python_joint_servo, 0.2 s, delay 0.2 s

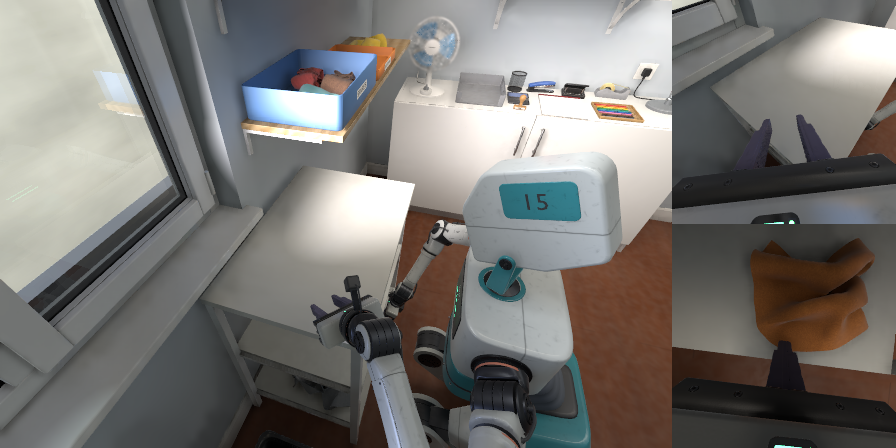R joints 39 45 -105 76 -159 30 82, 376 -318 159, 30 -1 -95, 1 -100 1, 0. L joints 146 69 -108 123 -68 58 17, 446 160 885, 58 -52 -62, -67 -75 1, 44. Torso joints 16. Base. Camera 254 578 1545, 27 -70 -66, -94 -34 -2
right.servo_j([0.680, 0.783, -1.836, 1.320, -2.770, 0.521, 1.424])
right.gripper.move(0.000)
left.servo_j([2.543, 1.198, -1.885, 2.149, -1.187, 1.011, 0.301])
left.gripper.move(0.044)
torso.move(0.016)
base.move(0.000, 0.000, 0.000)

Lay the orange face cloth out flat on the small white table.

right.servo_j([0.685, 0.791, -1.835, 1.336, -2.767, 0.530, 1.421])
right.gripper.move(0.030)
